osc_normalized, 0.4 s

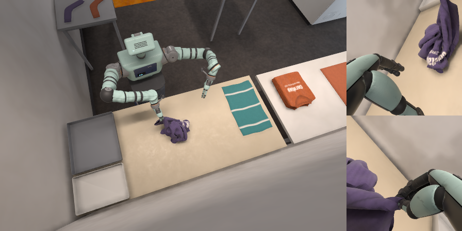R 509 -30 237, 16 0 -99, 99 -3 16, 0, tips 11 43 101, 20 47 105, 5 45 104. L 452 355 293, 4 -7 -100, -79 60 -7, 81, tips 13 10 103, 18 -89 104, 3 -90 105. Base. Camera 911 -134 1430, -30 16 -94, 39 92 3

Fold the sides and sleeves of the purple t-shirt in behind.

[0.027, -0.001, 0.491, 0.000, -0.159, 0.050, 1.00, 0.000, 0.000, 0.000, 0.000, 0.000, 0.000, 0.000, 0.000, 0.000, -0.023, -0.006, 0.036, -0.066, -0.044, -0.100, -1.00, 0.000, 0.000, 0.000, 0.000, 0.000, 0.000, 0.000, 0.000, 0.000, 0.000, 0.000, 0.000]
